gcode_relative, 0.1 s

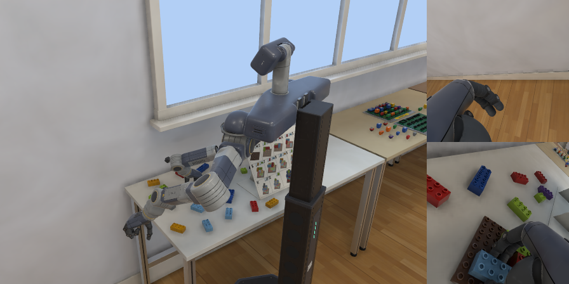R 503 -46 805, 3 -2 -100, -14 -99 1, 25, tips 14 26 124, 25 66 125, 6 67 124, -10 43 56, -22 42 51. L 360 473 917, 0 0 -100, -93 -36 0, 52, tips 15 -13 124, 24 -80 125, 7 -80 125, -10 -40 66, -21 -39 60. Base. Camera -540 1254 1917, 51 -73 -46, -82 -57 -1

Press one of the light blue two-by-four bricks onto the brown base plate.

T1 G91 G1 X0.7 Y-0.1 Z5.5 A0.0 B0.0 C0.0 S12.2
T1 M100 (thumb) -2.0 -18.0 4.0
T1 M100 (index) 2.0 8.0 2.0
T1 M100 (middle) 0.0 6.0 2.0
T2 G91 G1 X0.9 Y0.0 Z-0.4 A0.0 B0.0 C0.0 S51.4
